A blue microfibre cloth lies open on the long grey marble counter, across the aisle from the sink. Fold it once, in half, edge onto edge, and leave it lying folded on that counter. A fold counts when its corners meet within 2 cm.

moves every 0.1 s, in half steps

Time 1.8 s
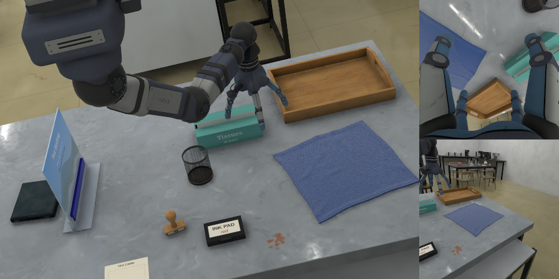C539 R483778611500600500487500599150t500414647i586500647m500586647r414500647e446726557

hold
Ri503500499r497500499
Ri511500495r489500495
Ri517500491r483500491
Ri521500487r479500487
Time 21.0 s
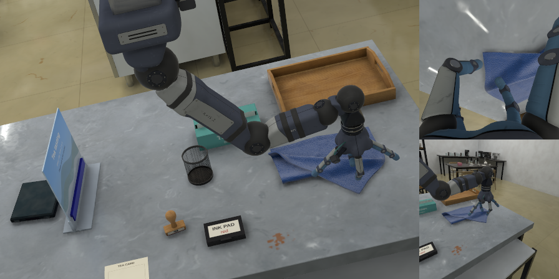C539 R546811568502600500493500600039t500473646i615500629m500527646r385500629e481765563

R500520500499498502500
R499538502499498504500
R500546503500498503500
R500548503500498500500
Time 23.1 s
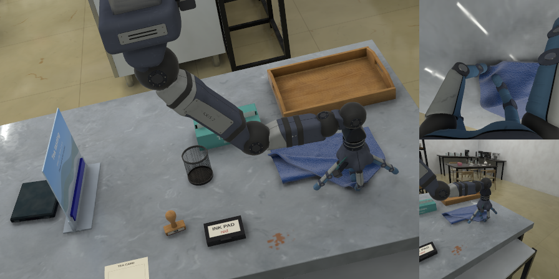C539 R546827571500600500491500600016t500485647i615500629m501517646r385500629e480766564

R497506505t500505500m499496501
Rt500505500m499496501
R496504502t500505500m499497501
R495504504t500505500m499496501
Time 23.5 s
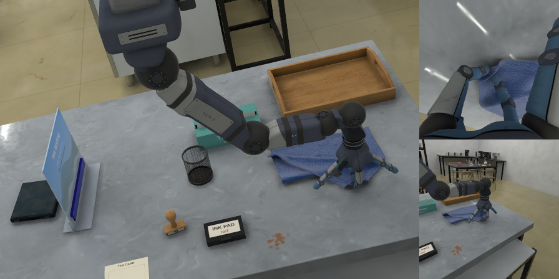C539 R546827572500600500491500600005t500490647i615500629m500512646r385500629e480766564

R497504505t500505500m500496501
R497506505t500506499m500495500
Rt500502499m500497500
R496506502t500516491i498500501m500481489r503500502
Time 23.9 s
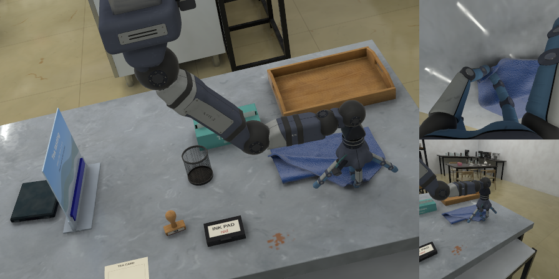C539 R546827572500600500491500600003t500490648i615500629m500510647r386500629e480766565

Rt500528481i496500504m500466474r506500505
Rt500536472i494500505m500457459r506500505
Ri494500505r506500505
Ri494500505r506500505
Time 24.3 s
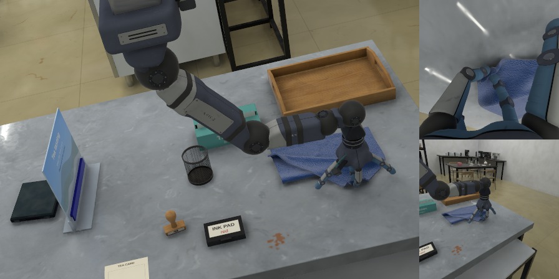C539 R546827573500600500491500600000t500492648i608500635m500509646r393500635e480766565

Ri494500505r507500505
Ri493500505r507500504
Rr507500504
Rr507500504
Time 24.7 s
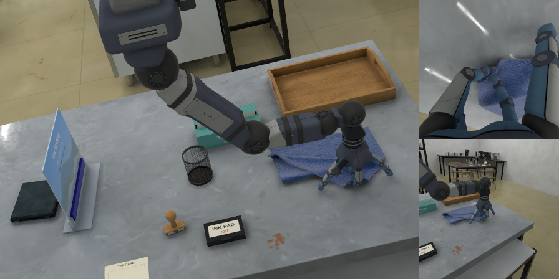C539 R546827572500600500491500600000t500492648i601500640m500509646r401500640e480766565

R499496502i497500502r507500504
R498486506500502500500i497500502r507500504
R501474513500504500500r506500503
R505462518500508500500
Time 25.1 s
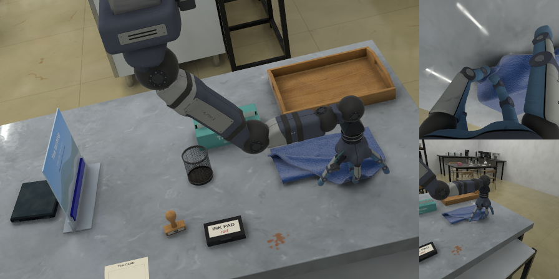C539 R546823574500600500493500600000t500492648i599500642m500509646r408500644e480766565

R508452523500512500500r503500501
R511448532500516500500
R513450544502520501500
R517454553502524501500
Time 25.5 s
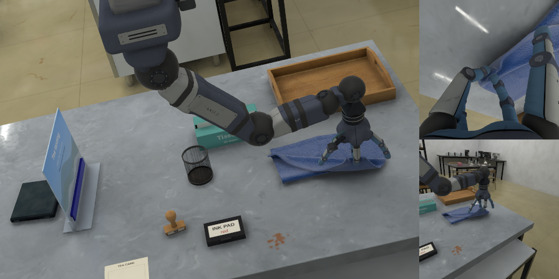C539 R549812582500600500507500600000t500492648i598500642m501509646r411500645e484763569

R517462559499528502500
R517472559500528500500
R517480556500528500500
R516488550500524500500
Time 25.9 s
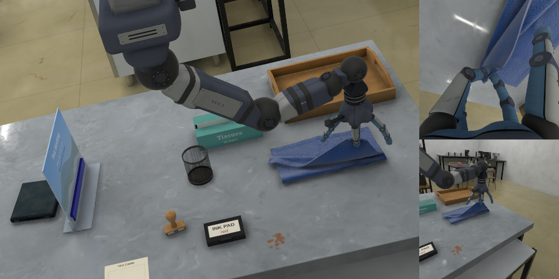C539 R553807595500600500528500596000t500493647i598500642m502508646r411500645e489756575

R513490541500518500500
R505496521502510501500
hold
hold
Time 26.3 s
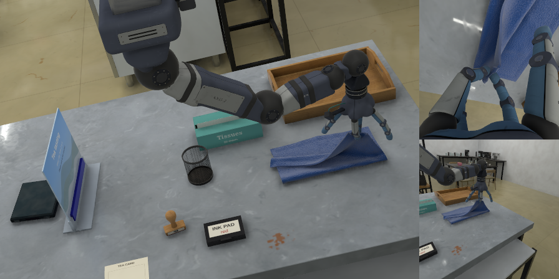C539 R554806599500600500534500594000t500493647i598500642m502508646r411500645e491753578

hold
hold
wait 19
R506502519500508500500
R512504538500514497500
